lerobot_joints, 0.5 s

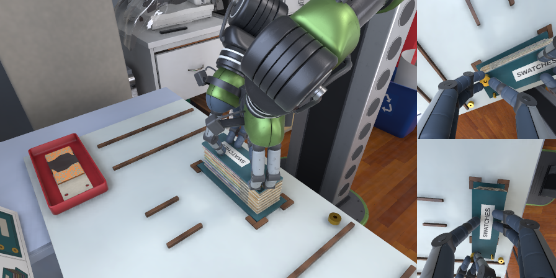R joints -46 15 59 -33 -44 -126, 462 117 98, 0 0 -100, -98 -18 0, 20, tips 0 -19 146, 12 18 147, -12 17 146. L joints 7 12 63 30 -100 50, 480 219 99, 1 1 -100, -53 -85 -2, 7, tips 0 12 145, 12 -11 146, -12 -12 147. Torso joints 815. Base. Camera 749 465 446, -46 -66 -60, -81 59 -3
{"right_j1.pos": -46.3, "right_j2.pos": 14.5, "right_j3.pos": 59.3, "right_j4.pos": -32.9, "right_j5.pos": -44.3, "right_j6.pos": -126.2, "right_grip.pos": 16, "right_thumb_x.pos": 0.0, "right_thumb_y.pos": -19.5, "right_thumb_z.pos": 145.6, "right_index_x.pos": 11.5, "right_index_y.pos": 18.1, "right_index_z.pos": 146.9, "right_middle_x.pos": -11.5, "right_middle_y.pos": 17.3, "right_middle_z.pos": 146.2, "left_j1.pos": 7.3, "left_j2.pos": 12.0, "left_j3.pos": 63.1, "left_j4.pos": 29.9, "left_j5.pos": -100.4, "left_j6.pos": 49.6, "left_grip.pos": 5, "left_thumb_x.pos": 0.0, "left_thumb_y.pos": 12.2, "left_thumb_z.pos": 144.9, "left_index_x.pos": 11.5, "left_index_y.pos": -11.2, "left_index_z.pos": 146.2, "left_middle_x.pos": -11.5, "left_middle_y.pos": -11.8, "left_middle_z.pos": 147.0, "t1.pos": 814.9, "forward.pos": 0.0, "left.pos": 0.0, "turn_left.pos": 0.0}

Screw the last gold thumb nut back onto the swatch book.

{"right_j1.pos": -46.3, "right_j2.pos": 14.5, "right_j3.pos": 59.3, "right_j4.pos": -32.9, "right_j5.pos": -44.3, "right_j6.pos": -126.2, "right_grip.pos": 16, "right_thumb_x.pos": 0.0, "right_thumb_y.pos": -18.8, "right_thumb_z.pos": 145.9, "right_index_x.pos": 11.5, "right_index_y.pos": 18.5, "right_index_z.pos": 146.2, "right_middle_x.pos": -11.5, "right_middle_y.pos": 17.4, "right_middle_z.pos": 146.5, "left_j1.pos": 7.3, "left_j2.pos": 12.5, "left_j3.pos": 61.7, "left_j4.pos": 29.8, "left_j5.pos": -99.6, "left_j6.pos": 49.1, "left_grip.pos": 0, "left_thumb_x.pos": 0.0, "left_thumb_y.pos": 8.4, "left_thumb_z.pos": 144.1, "left_index_x.pos": 11.5, "left_index_y.pos": -8.7, "left_index_z.pos": 145.1, "left_middle_x.pos": -11.5, "left_middle_y.pos": -7.8, "left_middle_z.pos": 145.1, "t1.pos": 814.8, "forward.pos": 0.0, "left.pos": 0.1, "turn_left.pos": 0.0}
